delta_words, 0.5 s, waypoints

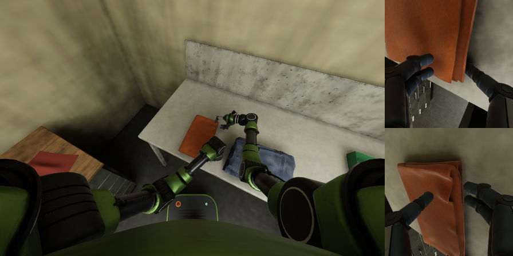R 200 799 545, -48 84 25, 77 54 -33, 46, tips 0 -32 146, 12 30 147, -12 31 147. L 82 830 308, -43 87 24, 80 50 -34, 46, tips 0 32 146, 12 -31 147, -12 -31 147. Base. Head 0 57. Camera 862, 0 84 54, 100 0 0

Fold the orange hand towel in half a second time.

R left 1 down 3 away 1 tipaway 0 open 1t500500500i500501500m500500500 L left 4 away 1 tipaway 0 open 1t500500500i500500500m500500500 B500500500 E501500
